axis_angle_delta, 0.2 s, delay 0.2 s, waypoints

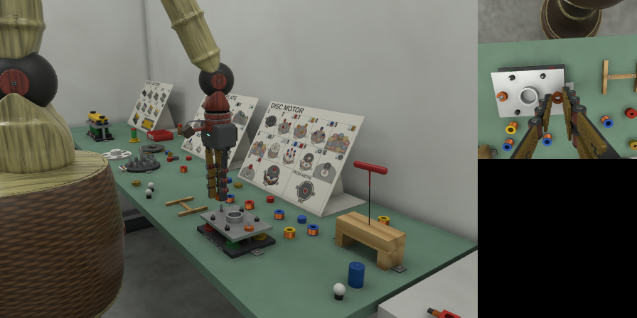R 434 -92 103, 0 1 -100, -12 99 1, 19. Base. Camera 98 -934 449, 40 87 -28, 91 -42 -1

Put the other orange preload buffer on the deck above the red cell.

position: 0.0 -0.1 -0.6; rotation: -0.56 -0.61 -0.56 0.8; gripper: 0.0
base: 0.0 0.0 0.0
